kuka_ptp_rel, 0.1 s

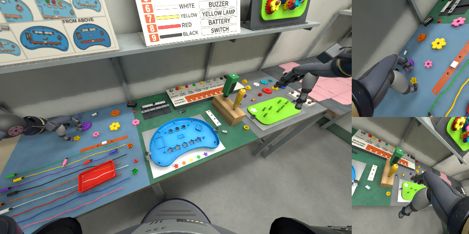R joints 4 108 10 116 94 -62 32, 468 -393 267, 0 0 -100, 100 0 0, 96, tips 15 -12 123, 21 106 124, 4 106 125, -13 107 122, -28 104 102. L joints 61 98 -77 114 73 -38 23, 443 471 59, 0 0 -100, -100 3 0, 43, tips 15 -17 124, 24 -74 126, 6 -76 125, -10 -40 66, -21 -39 60. Torso joints 605. Base. Head 0 49. Camera 128 0 533, 66 0 -75, 0 -100 0

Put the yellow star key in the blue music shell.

R: PTP_REL {A1 0.03, A2 -0.07, A3 -0.05, A4 -0.06, A5 -0.01, A6 -0.01, A7 -0.08}
L: PTP_REL {A1 -0.57, A2 -0.02, A3 -0.59, A4 -1.03, A5 0.58, A6 1.31, A7 -1.16}
L: GRIP(30.3)
